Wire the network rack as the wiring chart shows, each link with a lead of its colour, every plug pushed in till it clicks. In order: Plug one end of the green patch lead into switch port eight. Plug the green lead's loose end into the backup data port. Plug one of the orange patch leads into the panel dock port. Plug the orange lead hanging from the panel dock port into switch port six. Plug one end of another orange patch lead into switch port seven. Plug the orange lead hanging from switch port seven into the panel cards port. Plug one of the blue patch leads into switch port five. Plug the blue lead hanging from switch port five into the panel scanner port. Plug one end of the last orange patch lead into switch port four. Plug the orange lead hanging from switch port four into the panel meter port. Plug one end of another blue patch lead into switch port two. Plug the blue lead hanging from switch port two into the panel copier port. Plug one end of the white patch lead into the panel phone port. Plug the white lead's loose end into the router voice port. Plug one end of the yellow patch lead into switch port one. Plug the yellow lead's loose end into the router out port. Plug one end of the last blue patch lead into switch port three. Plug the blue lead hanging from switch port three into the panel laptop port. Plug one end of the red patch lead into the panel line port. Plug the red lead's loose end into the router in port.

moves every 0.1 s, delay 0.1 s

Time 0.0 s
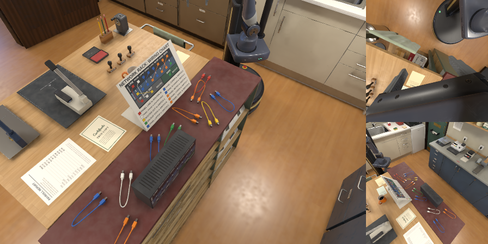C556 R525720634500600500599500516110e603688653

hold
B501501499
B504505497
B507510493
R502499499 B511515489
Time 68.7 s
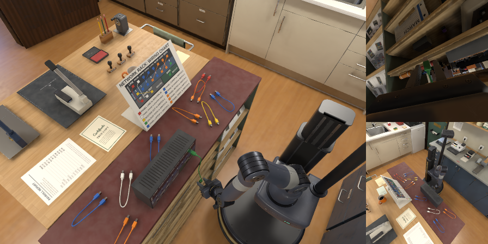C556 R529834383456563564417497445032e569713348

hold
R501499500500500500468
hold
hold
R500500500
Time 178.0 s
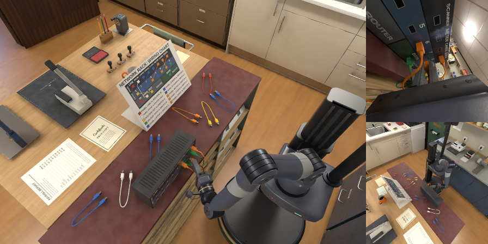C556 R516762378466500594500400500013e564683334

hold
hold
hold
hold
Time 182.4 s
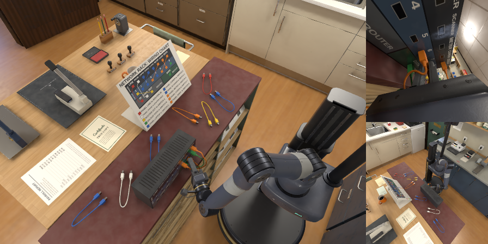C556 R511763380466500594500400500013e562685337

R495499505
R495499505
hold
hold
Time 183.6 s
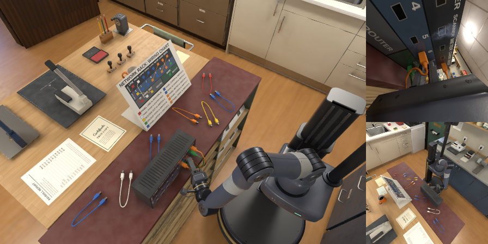C556 R510763381466500594500400500013e562685337

hold
hold
hold
hold
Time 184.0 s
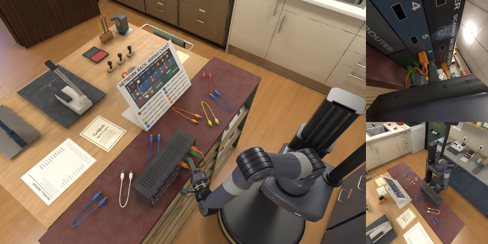C556 R510763381466500594500400500013e562685337

R503500500
hold
hold
hold
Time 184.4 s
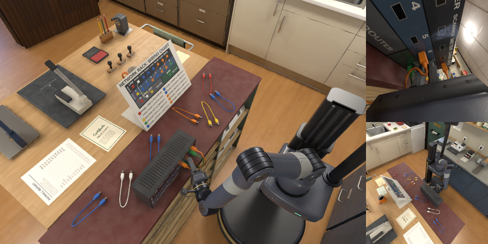C556 R510763381465500594500400500013e562685337

hold
hold
hold
hold
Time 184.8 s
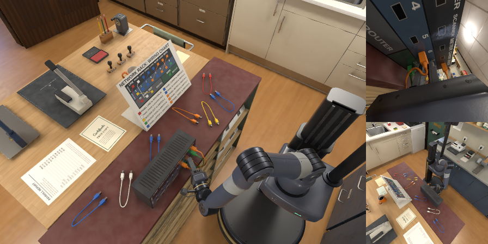C556 R510763381465500594500400500013e562685337

hold
hold
hold
hold
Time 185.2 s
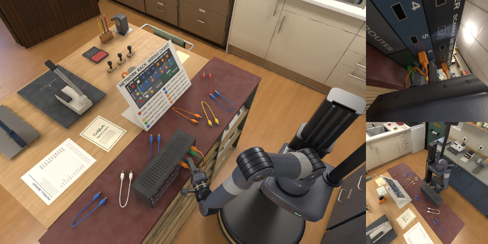C556 R510763381465500594500400500013e562685337

hold
hold
hold
hold
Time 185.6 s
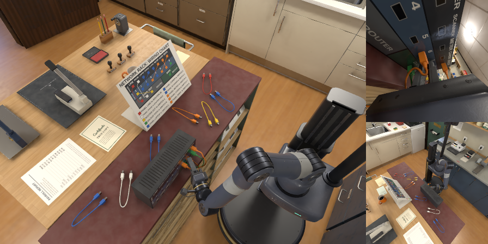C556 R510763381465500594500400500013e562685337

R501499500500500500500
hold
hold
hold
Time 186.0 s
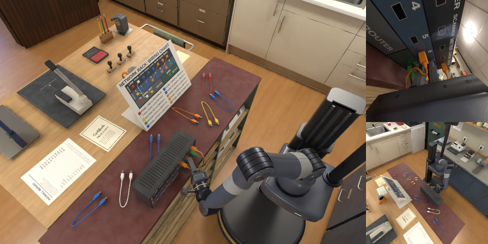C556 R510763381465500594500400500013e562685337

R501499500500500500514
hold
hold
hold
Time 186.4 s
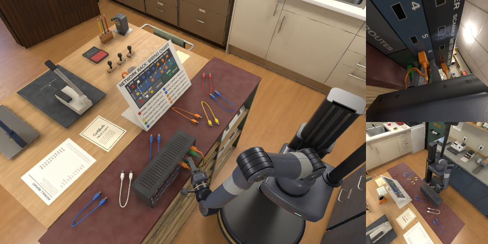C556 R510762381465500594500400500023e562685337

hold
hold
R502500499
R503499497500501500500
R504499495
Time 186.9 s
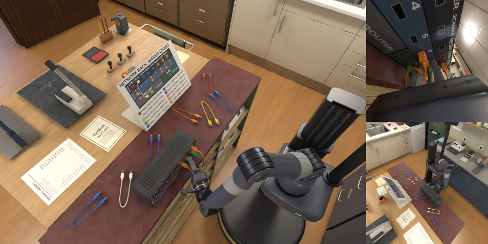C556 R511762381465500594500400500027e562685337

R504499493
R506500489
R508500486
R512500484500500499500
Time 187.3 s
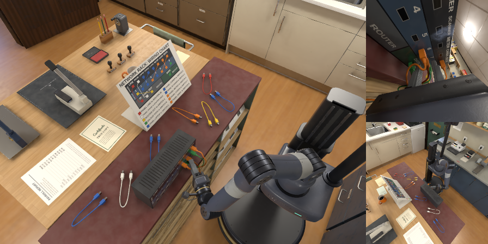C556 R513762377466500594500400500027e563685334

R515500484500499498500
R515501484501497496500
R515503485501495493505
R515504486502493489500
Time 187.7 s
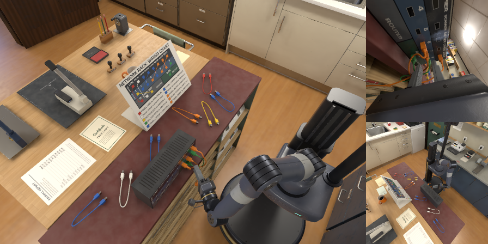C556 R518763370463501593495400499027e566684329

R515505488503491487500
R515506488504490486500
R515506488504490486500
R514505489503490486500
